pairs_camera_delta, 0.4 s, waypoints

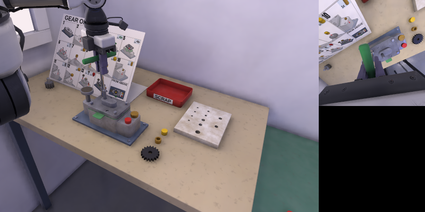R -190 -122 713, -5 80 59, 72 44 -53, 16. Base. Camera 517, 7 -81 -58

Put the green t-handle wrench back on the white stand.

position x=+0 y=-1 z=-1 rotation rx=+1.4 ry=-11.7 rz=-8.3 grip=-15
